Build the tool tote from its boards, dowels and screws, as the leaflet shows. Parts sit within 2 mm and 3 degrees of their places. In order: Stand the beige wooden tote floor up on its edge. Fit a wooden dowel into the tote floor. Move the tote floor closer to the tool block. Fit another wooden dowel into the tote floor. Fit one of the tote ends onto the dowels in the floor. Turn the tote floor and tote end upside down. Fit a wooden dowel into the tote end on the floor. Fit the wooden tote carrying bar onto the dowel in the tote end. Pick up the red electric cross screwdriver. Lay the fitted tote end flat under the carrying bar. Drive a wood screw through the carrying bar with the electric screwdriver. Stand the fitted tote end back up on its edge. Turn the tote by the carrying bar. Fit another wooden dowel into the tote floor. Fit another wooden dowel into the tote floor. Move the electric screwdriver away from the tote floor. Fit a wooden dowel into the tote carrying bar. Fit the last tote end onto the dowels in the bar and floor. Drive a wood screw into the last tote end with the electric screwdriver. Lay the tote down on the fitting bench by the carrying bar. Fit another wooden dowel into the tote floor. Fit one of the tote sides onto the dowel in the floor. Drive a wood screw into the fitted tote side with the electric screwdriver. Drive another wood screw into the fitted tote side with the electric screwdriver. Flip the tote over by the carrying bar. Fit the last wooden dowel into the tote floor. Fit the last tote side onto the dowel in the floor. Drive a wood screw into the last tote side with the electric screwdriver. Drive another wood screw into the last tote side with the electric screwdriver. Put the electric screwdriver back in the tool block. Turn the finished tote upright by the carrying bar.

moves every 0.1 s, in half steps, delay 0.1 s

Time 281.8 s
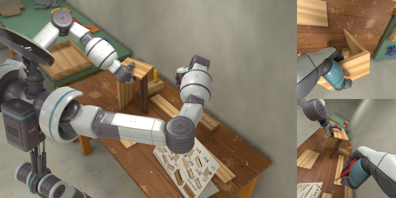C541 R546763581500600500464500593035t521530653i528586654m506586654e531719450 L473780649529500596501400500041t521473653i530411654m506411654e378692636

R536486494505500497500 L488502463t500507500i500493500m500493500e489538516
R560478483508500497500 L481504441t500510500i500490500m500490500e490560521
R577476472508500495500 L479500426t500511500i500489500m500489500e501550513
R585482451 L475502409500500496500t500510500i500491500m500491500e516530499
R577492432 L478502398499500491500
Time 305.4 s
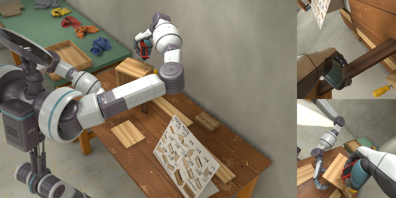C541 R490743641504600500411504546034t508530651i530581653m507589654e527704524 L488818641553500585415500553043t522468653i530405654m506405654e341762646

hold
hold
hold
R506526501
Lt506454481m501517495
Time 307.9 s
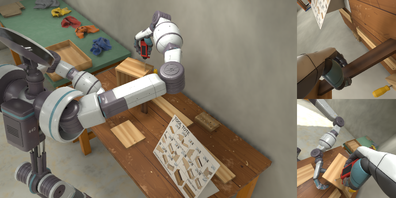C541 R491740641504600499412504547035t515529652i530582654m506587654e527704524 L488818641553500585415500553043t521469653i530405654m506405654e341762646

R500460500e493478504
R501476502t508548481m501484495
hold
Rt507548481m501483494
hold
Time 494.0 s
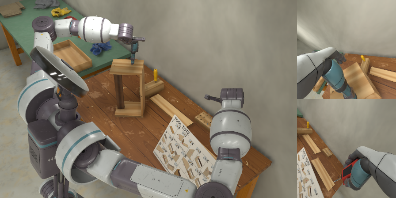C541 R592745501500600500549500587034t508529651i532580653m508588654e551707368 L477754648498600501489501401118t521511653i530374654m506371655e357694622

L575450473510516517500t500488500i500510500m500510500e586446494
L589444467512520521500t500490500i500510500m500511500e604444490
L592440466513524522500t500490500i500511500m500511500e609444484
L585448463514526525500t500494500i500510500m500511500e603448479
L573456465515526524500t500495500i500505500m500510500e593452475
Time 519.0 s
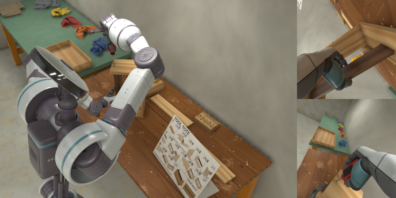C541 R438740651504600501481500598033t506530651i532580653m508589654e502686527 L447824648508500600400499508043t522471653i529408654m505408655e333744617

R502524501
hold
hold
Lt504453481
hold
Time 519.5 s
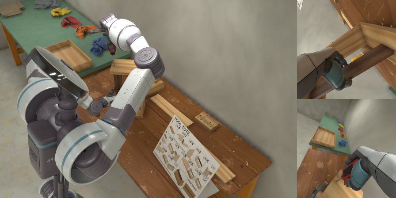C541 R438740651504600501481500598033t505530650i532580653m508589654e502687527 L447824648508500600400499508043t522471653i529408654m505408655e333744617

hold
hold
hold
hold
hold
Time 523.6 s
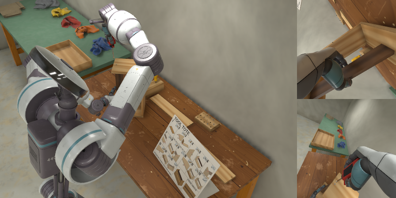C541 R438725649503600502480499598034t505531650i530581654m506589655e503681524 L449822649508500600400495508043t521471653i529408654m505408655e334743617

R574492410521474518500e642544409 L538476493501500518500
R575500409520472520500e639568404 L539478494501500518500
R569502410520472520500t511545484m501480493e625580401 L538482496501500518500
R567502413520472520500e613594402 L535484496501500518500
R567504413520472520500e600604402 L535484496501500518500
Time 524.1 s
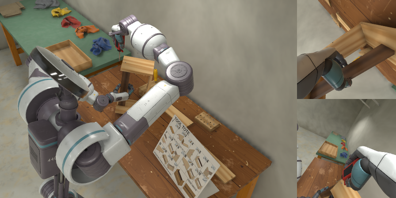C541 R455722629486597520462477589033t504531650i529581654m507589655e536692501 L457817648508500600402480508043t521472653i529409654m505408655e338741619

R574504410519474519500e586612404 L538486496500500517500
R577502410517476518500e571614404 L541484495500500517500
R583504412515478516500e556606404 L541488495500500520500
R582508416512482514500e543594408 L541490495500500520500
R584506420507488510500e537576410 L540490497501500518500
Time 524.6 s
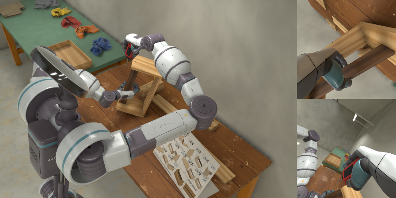C541 R473723607467589532449455574032t501531650i530579653m508589655e557719477 L467812647508500600407465508043t521472653i529409654m505408655e346740622

R584512423502492507500e529562414 L538492496501500518500
R588510425499496504500e524546413 L538494496501498518500
R588508428e520532413 L540494497499498519500
R591512428498500503500t516545485i500476490e519526414 L540496497499500519500
R591512428e515524416 L540498497500500520500
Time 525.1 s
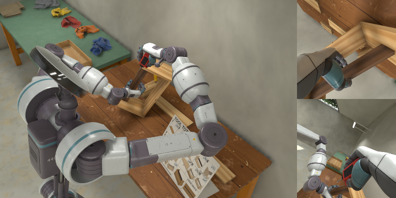C541 R494725588461586534448449569032t501531650i530579653m508589655e564733454 L477809646508500600414450507043t520472653i529409654m505408655e357738625

R590510429496502502500e509520417 L540500497501500518500
R590512432494504501500e507514420 L540500497501500518500
R592518433494506498500e505506419 L538502499501500518500
R592524436491510496500e503502422 L540504497499498519500
R590526439489514494500e500492426 L537504497499498519500
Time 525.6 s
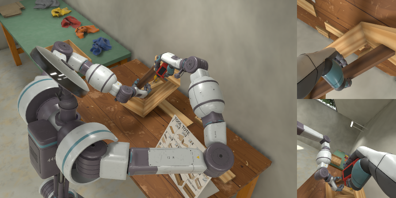C541 R517729570461586533451450571032t502531650i531578653m509589655e567738432 L488808645509499600423437506043t520472653i529409654m505408655e371736627

R589534447486518492500e500486430 L537506497500500520500
R589542451483522490500t516545484e499480434 L537508497501500518500
R588542455480524487500e498474442 L538508499501498518500
R585548459478528486500e496474448 L537510497500498517500
R584550460479528485500e497476453 L536510499499500519500
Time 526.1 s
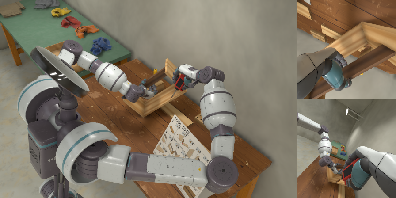C541 R541739556472592527461463584032t503531650i531578653m509589655e566735415 L498809644508500600434425505043t519472653i529409654m505408655e386734627

R584548460479528485500e495476459 L534512498500500520500e558490496
R585550459478530483500e496480465 L534512498500500520500t508452481m502519493e560490492
R587548460477530483500e494480471 L534510498501498518500
R579546464479526485500e497484478 L533504499501498516500
R549526477487516490500 L526492499501500508500
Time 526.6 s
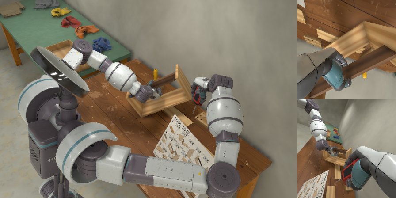C541 R564753545489598514481485597032t503531650i531579653m509589655e565730405 L508813644508500600448415505043t518471653i530409654m507406655e401733626

R518508489 L511486498
R498496496500502497500 Lt514454482m499524493
R494496498
hold
Rt517545484 L498500499t513453481m499522493
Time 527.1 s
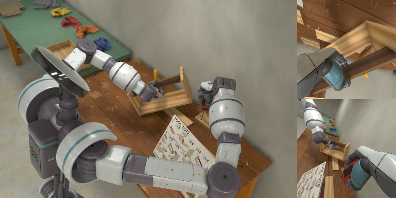C541 R571756542494599509489491599032t503531650i531579653m509589655e565729403 L511811644508500600452412504043t517471652i530409654m507405655e405731625

hold
L500498497501500496500
hold
hold
hold
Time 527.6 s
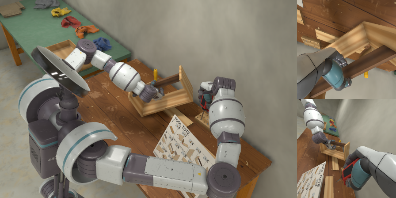C541 R571757542494599508488491599033t504530650i531579653m509589655e565729403 L511812644508500600452412504043t520471653i530408655m506406654e405732625

hold
hold
hold
R526516485494508495500 L504476498
R552530474487518490500 L510456497500500500500
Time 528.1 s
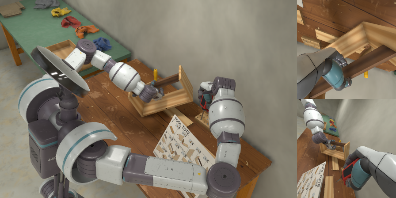C541 R571757542494599508488491599033t504530650i531579653m509589655e565729403 L511812644508500600452412504043t521471653i530408655m506406654e405732625

R553532472487518490500 L508442496
R535520479492512494500 L500444493500498500500
R517510488495506496500 L486452489497494500500t511453481e494472501
L476462485495492504500
L468478479492490507500
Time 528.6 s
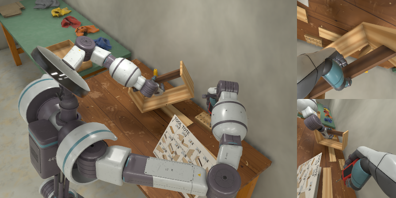C541 R581763537499600501499499600033t504530650i531579653m509589655e565729401 L512801643507501600454411504043t521470653i530408655m506406654e404726625

L465494477492488507500
L465502474491486508500
L465504474490486507500
L463504473490486507500t507454481i499535489
L461504471490484507500
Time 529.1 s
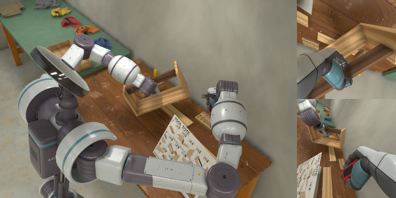C541 R581763538500600500500500600033t504530650i531579653m509589655e565729402 L502800636496510599462408508043t524470653i530407655m505407654e403724625

L461502471490484507500e506496499
L463504473490486507500
L463504473488486506500t506454481
L462504474488486506500
L462502474488486506500
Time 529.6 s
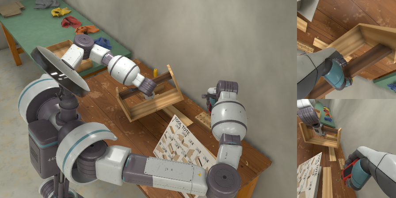C541 R581763537500600500500500600033t504530650i531579653m509589655e565729402 L492803630482519597469406513043t524470653i528407655m505407654e403724626

L460504473488486506500
L463504473488486506500t505455482
Rm498480492 L463504473485484506500
L465504474486484505500
L462504474486486505500e490500500
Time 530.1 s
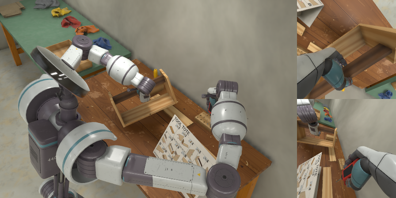C541 R581763537500600500500500600033t504530650i531579653m508589655e565729402 L483805624471526592474405519043t524470653i528407655m505407654e401726626

L462504474486486505500
R498496499 L462500474485486504500
L463504473485486504500t504455482
L465504474485486504500
L466506475486488502500
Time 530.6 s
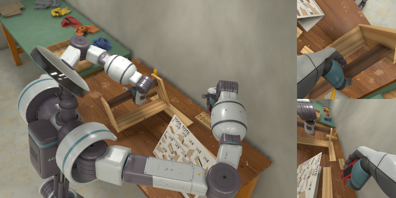C541 R581763538500600500500500600033t505530651i531579653m507588655e565729402 L473807617459535584476407527043t523470653i528407655m505407654e397727626

L468510479488488503500
L475522484490490503500
L484530488493494500500
L493534492
L498530496498500499500e507510498
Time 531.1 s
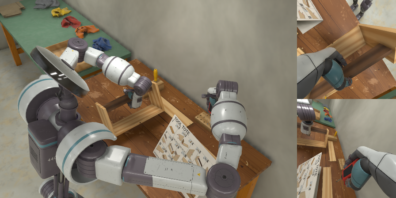C541 R581763538500600500500500600033t505530651i531579653m507588655e565729402 L465813613450540577477409533043t523470653i528407655m505407654e394731627

L501524498498500499500
L500516497t503455482m502520493
L500506497
hold
hold
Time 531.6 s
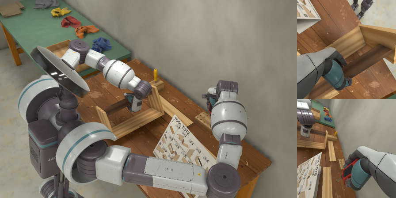C541 R581763538500600500500500600033t505530651i531579653m507588655e565729402 L465819612450540577477409533043t522470653i528406655m505407654e395733626

hold
Rt514546483 L500496497
hold
L498494496
R497494498 L498492496497500500500
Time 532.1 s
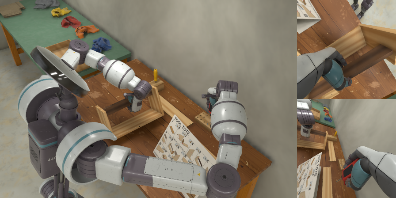C541 R581763538500600500500500600033t504530650i531579653m507589655e565729402 L465819612450541577477409534043t521470653i528407655m505406654e395733626

hold
hold
R500496497
hold
hold
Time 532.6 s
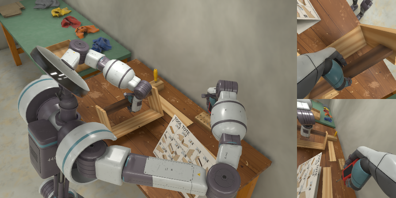C541 R581763537500600500499500600033t504530650i531579653m507589655e565729402 L465819612450541576478409534043t521470653i528407655m505406654e395733626

hold
hold
hold
Lt503456483i501536489
hold
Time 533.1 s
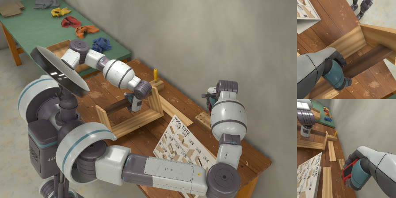C541 R581763537500600500500500600033t504530650i531579653m507589655e565729402 L465819612450541576478409534043t521470653i528407655m505406654e395733626

hold
L500504500497500498500
L500512500494500498500
L497518500
L499516502494500498500
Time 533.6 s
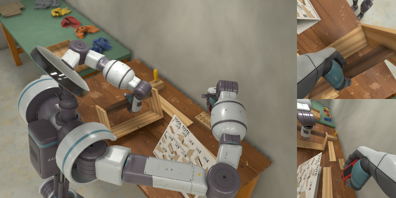C541 R581763537500600500500500600033t504530650i531579653m507589655e565729402 L465822612450542575478409536043t520470652i529407655m505406655e395734626

L500516500494500498500
L498514499494500498500
hold
hold
L498502499
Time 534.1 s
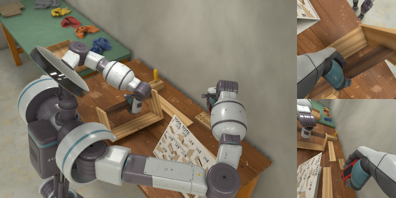C541 R581763537500600500500500600033t504530650i531579653m507589655e565728402 L465825613450544575477410537043t520470653i528407655m505407654e394736626

Rt514546484 L498502499t505455482i501535489
hold
L495500504492500497500
L491500508489500494500
L485500516488500493500
L483500520486500492500
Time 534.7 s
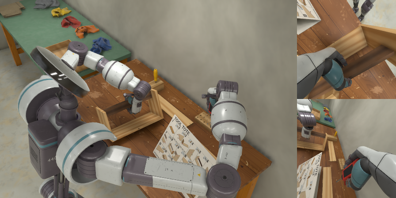C541 R581763537499600500500500600033t504530650i531579653m507589655e565729402 L464825614450546573476411539043t520471653i529408655m506407654e392736627

L481500523484500491500
L481500523483500490500
L479502525480500490500
L479502525480502490500e447492501
L478504523482502491500t506453482m501519494e448492499
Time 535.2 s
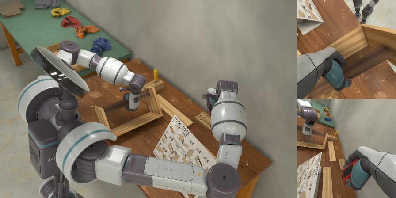C541 R581763537500600500499500600033t504530650i531579653m507589655e565729402 L461825619454558567469418549043t520471653i529408655m506408654e380735627

L478506523483500490500e450496497
L479506525481500489500
L479508525481500489500
L481508523483502490500
L481510523483502490500
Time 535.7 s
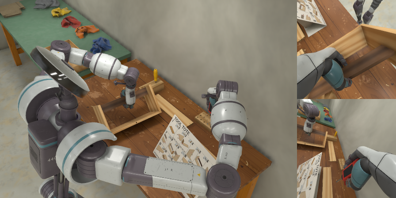C541 R581763537500600500500500600033t504530650i531579653m507589655e565729402 L457827626460570559463429560043t521471653i529408655m506408654e367734627

L481510523483500490500
L481512523483500490500
L481512523483500490500
L482512521483500490500
L482514521483500490500
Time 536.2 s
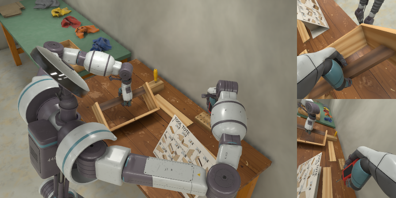C541 R581763537500600500500500600033t504530650i531579653m507589655e565729402 L453830632466580549457441568043t521472653i529409655m506408654e357734625

L482514521483502490500
L483516520483502490500
L483516520483500490500
L485516521483500490500
L485518521484500488500
